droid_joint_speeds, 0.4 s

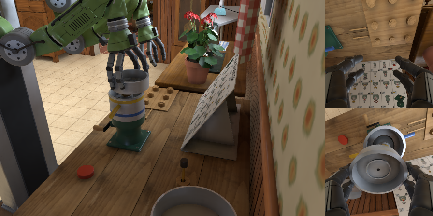R joints -32 9 34 82 108 153 61, 505 32 255, 21 -2 -98, 11 99 1, 109, tips 19 -63 148, 18 62 147, -18 60 148, -18 -62 147. L joints 28 6 -9 131 65 -142 -58, 438 342 206, 34 0 -94, 0 100 0, 69, tips 19 43 146, 18 -43 146, -18 -43 146, -18 42 146. Torso joints 785. Base. Camera 924 -623 574, -37 79 -48, 90 43 1

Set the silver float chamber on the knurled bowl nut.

[-0.17, -0.10, -0.06, 0.14, -0.02, -0.01, 0.16, 0.25, 0.000, 0.000, 0.000, 0.000, 0.000, 0.000, 0.000, 0.000, 0.000, 0.000, 0.000, 0.000, 0.00, 0.00, 0.00, 0.00, 0.00, 0.00, 0.00, 0.44, 0.000, 0.000, 0.000, 0.000, 0.000, 0.000, 0.000, 0.000, 0.000, 0.000, 0.000, 0.000, 0.000, 0.000, 0.000, 0.000]
